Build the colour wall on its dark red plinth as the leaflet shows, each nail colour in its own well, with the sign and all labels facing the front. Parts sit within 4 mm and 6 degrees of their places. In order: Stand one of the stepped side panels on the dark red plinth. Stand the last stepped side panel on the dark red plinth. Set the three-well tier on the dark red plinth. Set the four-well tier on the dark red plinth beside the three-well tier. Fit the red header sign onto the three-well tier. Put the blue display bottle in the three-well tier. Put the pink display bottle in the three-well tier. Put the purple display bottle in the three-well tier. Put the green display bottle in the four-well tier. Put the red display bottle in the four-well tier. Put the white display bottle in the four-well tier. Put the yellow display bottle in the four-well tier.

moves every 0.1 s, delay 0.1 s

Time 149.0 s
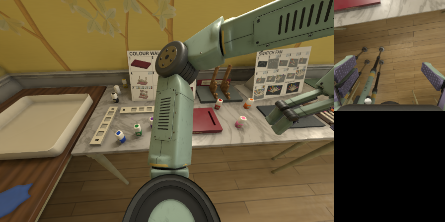C546 R576551285500600500600500491120e507533324

hold
R500497500
R500491500e500491500
R500483500e500482500
R500476499e500477500
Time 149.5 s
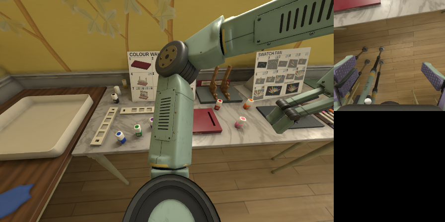C546 R576550285500600500600500491120e507533324

R500475500e501477499
R500477500e500478499
R500481500e500480500
R500487500e499484502
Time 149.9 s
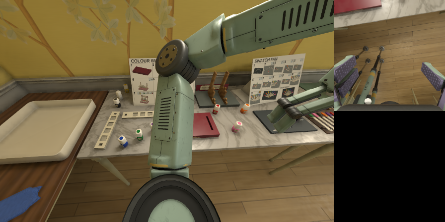C546 R576550285500600500600500491120e507532324

hold
hold
hold
hold
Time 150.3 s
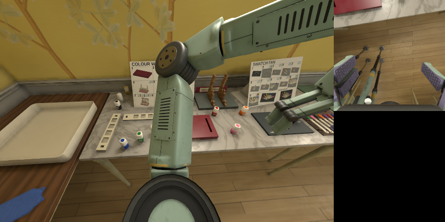C546 R576551285500600500600500491120e507533324

hold
R491500499
R480500499
R468500499e470501501
R461500499e461500499
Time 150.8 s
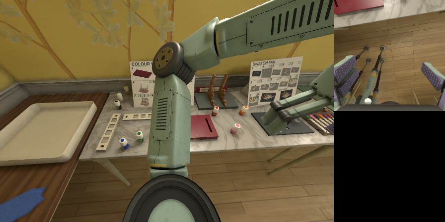C546 R571551285500600500600500491120e503534325

R456501498e456501497
R453501497e454503494
R452500496e451502490
R454499496e451500485
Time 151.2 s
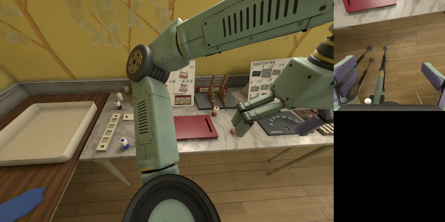C546 R552552284501600500600499491120e484535324

R457499496e451500481
R460499497e453500477
R469499498e461499478
R479499499e473498482
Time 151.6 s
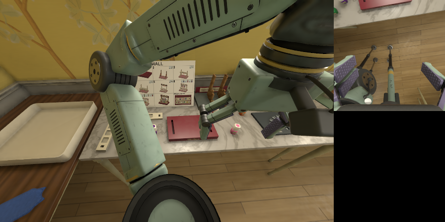C546 R532551282501600500600499491120e458535313

R489499500e485498489
hold
R500500500
hold
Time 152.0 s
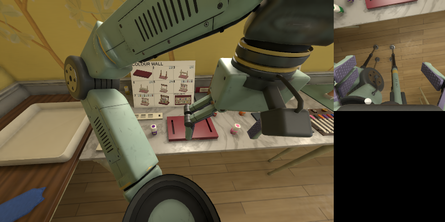C546 R528551282500600500600500491120e454535311

hold
B502497500
B504491500
B507484500
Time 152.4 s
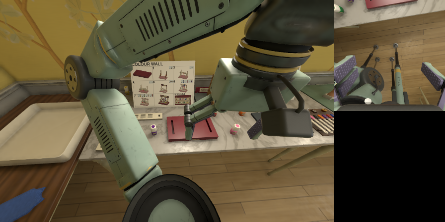C546 R528551282500600500600500491120e454535311

B510478500
B513473500
B515469500
B517466500
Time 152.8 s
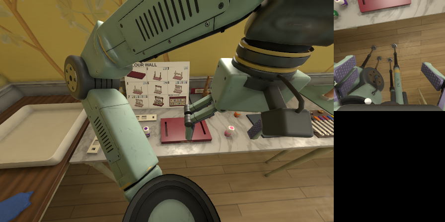C546 R528551282500600500600500491120e453535310

B519462500
B519460500
B519459500
B519460501
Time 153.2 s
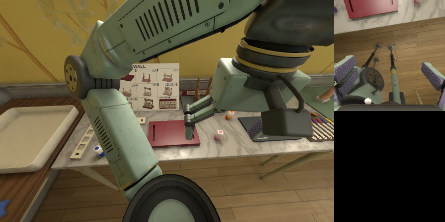C546 R528551282500600500600500491120e452535310

B518462501
B518464500
R500500500 B516467500
B513471500
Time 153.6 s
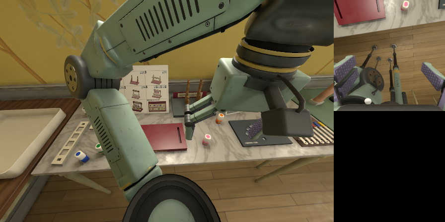C546 R528551282500600500600500491120e452535310

B511476500
B509482500
B507487500
B503494500
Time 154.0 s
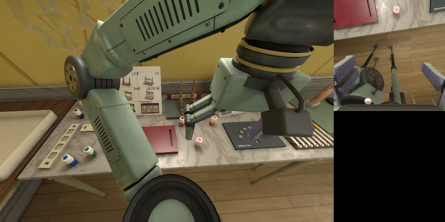C546 R528551282500600500600500491120e454535311

hold
hold
hold
hold
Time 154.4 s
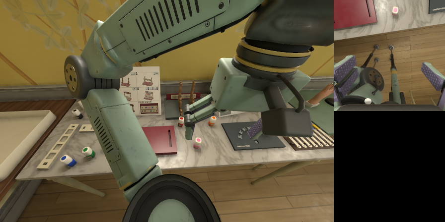C546 R528551282500600500600500491120e455535311

hold
hold
R499503512500500500460e494502497
R499506525500499500460e488505494
R498509537500499500460e485508494
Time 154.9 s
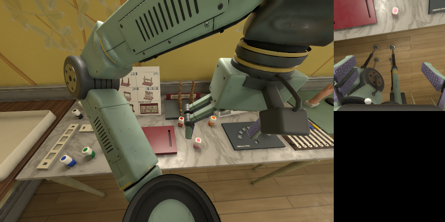C546 R527552284500600500600500491120e453535310

R498511544500499500460e487509495
R497511550501499500460e488509496
R497511552501499500460e492508498
R497511554501499500460e493501495
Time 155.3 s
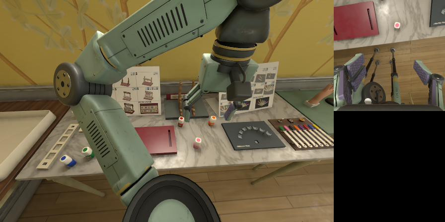C546 R527556302500600499600500492091e448539308

R497511554501499500460e493496492
R497511552502499500461e497490491
R498512552502498499500e502496499
R497513553e506504508
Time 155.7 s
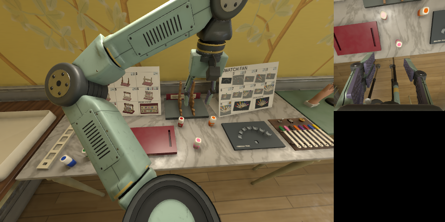C546 R525562329500600499600500494050e447538307

R496513553501498500500
R496513553
R497513553502498500500
R497512554502497500500
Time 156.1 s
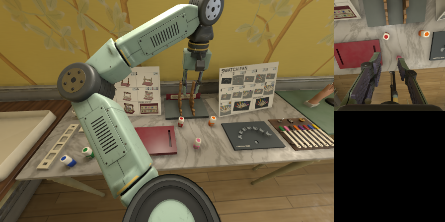C546 R524567348500600498600500497034e450541311

R496511553502497500500
R497512555501497500500
R498512555501497500500
R497512554502497500500
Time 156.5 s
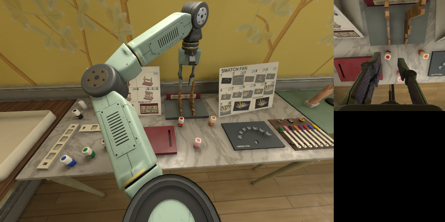C546 R522572372500600498600500501034e458545319

R496510551502497500500
R498508540
R500505527502499500500
R500502513
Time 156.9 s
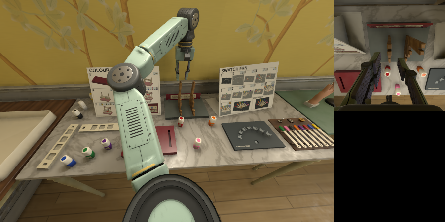C546 R521577393500600498600500505034e471547325

hold
hold
R501510499502500500500
R500520497503500500500
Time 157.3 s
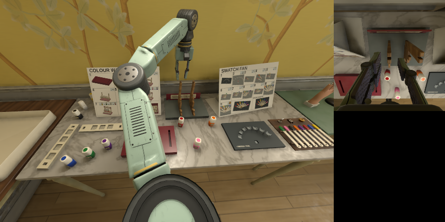C546 R521577396500600500600500505034e473548326

R500525498
R500524499
R501523499500500500500
R501519499
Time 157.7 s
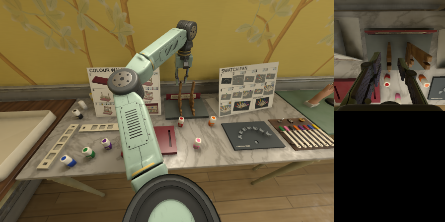C546 R521587395500600502600500505034e467553326

R500511499
hold
hold
R500499500500500500466
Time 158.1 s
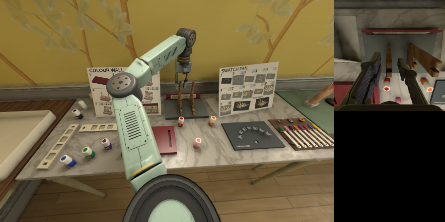C546 R521593395500600502600500505034e465555326

hold
hold
hold
hold
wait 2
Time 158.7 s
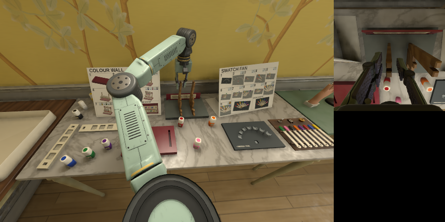C546 R521592395500600502600500505026e465555326

hold
hold
hold
hold
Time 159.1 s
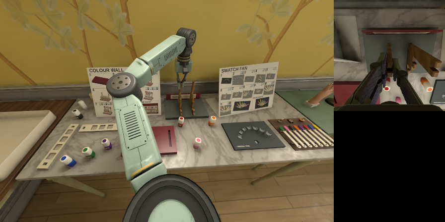C546 R521592395500600502600500505009e465555326

hold
hold
hold
R500490500
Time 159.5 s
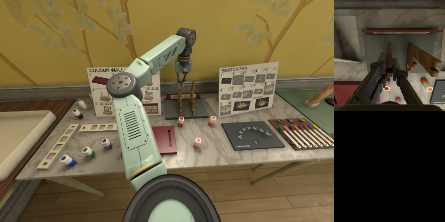C546 R521592395500600502600500505009e465555326

R500478500
R498468498
R494465493
R482472482
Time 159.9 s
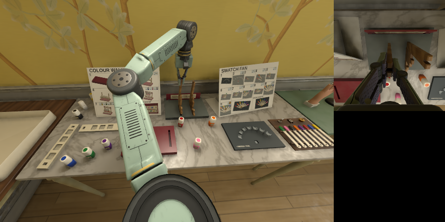C546 R520582394500600503600500505009e467549325

R470483471501500500500
R463493465501500500500
R461498464501500500500
R461501465e458501467
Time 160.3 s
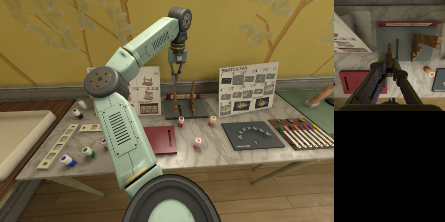C546 R509575384500600505600500505009e454547317

R460501466500499500500e461492460
R461502466e464492458
R461503464500500500500
R461504465501500500500
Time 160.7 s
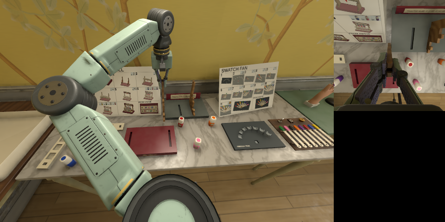C546 R492576369500600507600500506009e436545300

R461503467
R460503466501500500500e476497450
R459503466501500500500e478496446
R460503467501500500500e480506451
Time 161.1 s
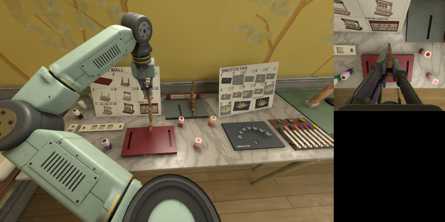C546 R475577354500600510600500506009e423547280

R462505470501500500500
R464506471502500500500e488507453
R467506472502500500500e493500451
R475508479e496502464
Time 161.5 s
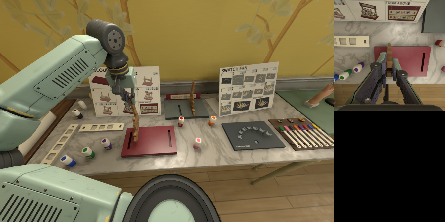C546 R458579340500599513600499506009e416550259

R485511488e497508482
R493508496
R498502499
hold
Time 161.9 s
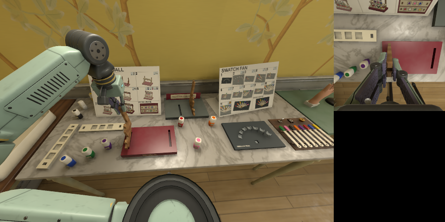C546 R451583334500599513600499506009e414552249

hold
hold
R499502500
R499504500
R499505500
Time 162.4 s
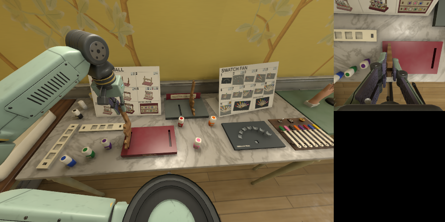C546 R450583334500599513600499506009e414553249

R499505500
R500504498
R500503497
R500504498
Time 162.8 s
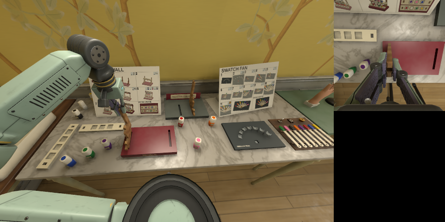C546 R450585334500599513600499506009e414554248

R500504501499500500500
R500504503498500500500
R499504503498500500500
R499504503498500500500
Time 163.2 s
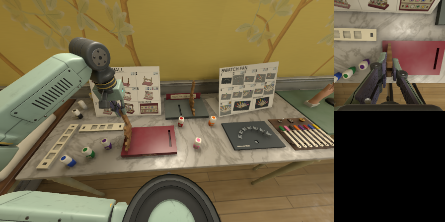C546 R450587334500599512600499506009e414554249

R500504504498500501500
R500504504497500501500
R499503504
R499503503498500500500
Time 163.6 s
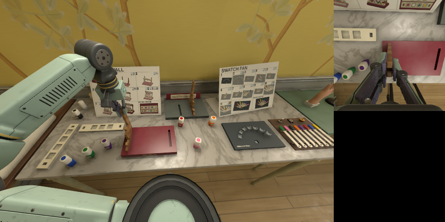C546 R450589336500600508600500506009e414554252

R500504504498500501500
R500504504498500501500
R499504504498500501500
R499504504498500500500
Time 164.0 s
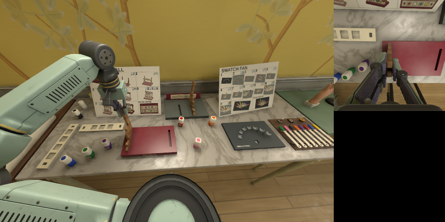C546 R450590337500600505600500506009e414554255

R500504503498500501500
R500504503499500501500
hold
hold
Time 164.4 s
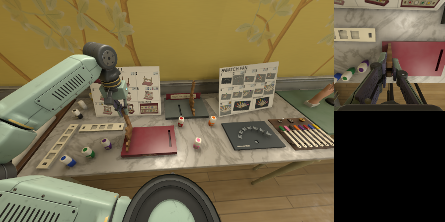C546 R450592339500600502600500506009e414554257

R500501500501500501517
R500501500500500500500
hold
hold
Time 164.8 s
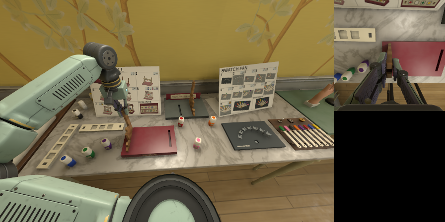C546 R450592339500600501600500506014e414554258

hold
hold
hold
hold
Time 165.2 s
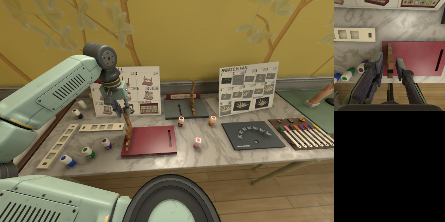C546 R450592339500600502600500506026e414554257

hold
hold
R500491500
R500480500
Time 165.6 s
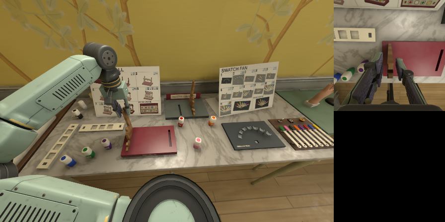C546 R450592339500600502600500506026e415553258

R501469499
R504463500
R520474502e508480509
R536491503
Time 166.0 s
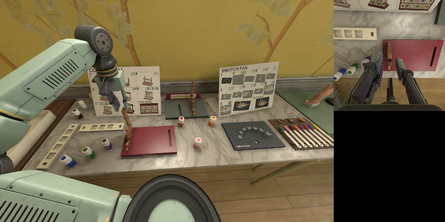C546 R450580339500600502600500506026e416548259

R544504503
R546510502
R546513501
R546513502e510492521
